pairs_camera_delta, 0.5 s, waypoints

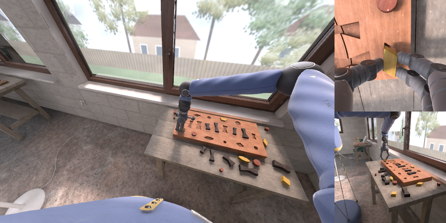R 109 130 876, 0 71 71, -41 64 -65, 19, tips 0 -22 176, 15 20 178, -15 19 178. Base. Camera 794, 0 -71 -71

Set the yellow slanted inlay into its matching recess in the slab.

position x=+3 y=+6 z=+5 rotation rx=+1.1 ry=-2.6 rz=+0.8 grip=-15 thumb thumb_x=+0 thumb_y=+14 thumb_z=-5 index index_x=+0 index_y=-10 index_z=-4 middle middle_x=+0 middle_y=-12 middle_z=-4 | base forward=+0 left=+0 turn_left=+0.0
